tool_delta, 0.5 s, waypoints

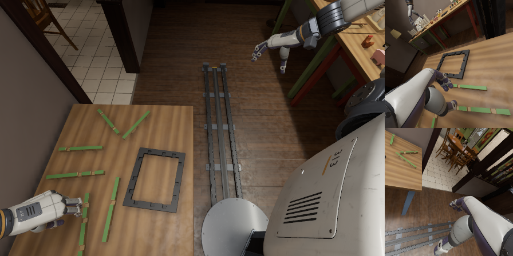R 305 454 562, 0 100 0, -82 0 57, 96, tips 15 -12 123, 21 106 124, 4 106 125, -13 107 122, -28 104 102. L -333 573 43, 1 100 1, -80 1 -59, 30, tips 15 -24 125, 24 -69 125, 6 -69 125, -10 -41 66, -22 -39 60. Base. Camera 733, 3 86 51, 100 -3 0

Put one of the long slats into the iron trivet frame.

R500500500 L514533598499501553499t500500500i500501500m500501500r500500500l501500500 B500500500
